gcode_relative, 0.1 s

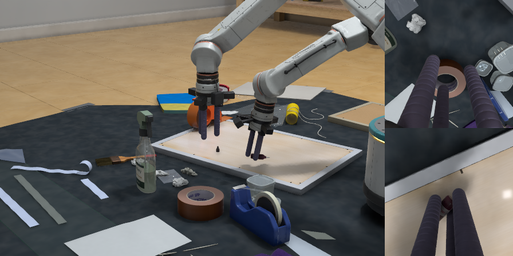R 608 244 70, 14 10 -98, 79 58 17, 20. L 601 449 192, 0 0 -100, -52 -86 0, 40. Camera -656 1520 753, 74 -60 -31, -63 -78 -1

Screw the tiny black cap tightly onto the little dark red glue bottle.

T1 G91 G1 X0.0 Y0.0 Z0.0 A0.0 B0.0 C0.0 S10.4
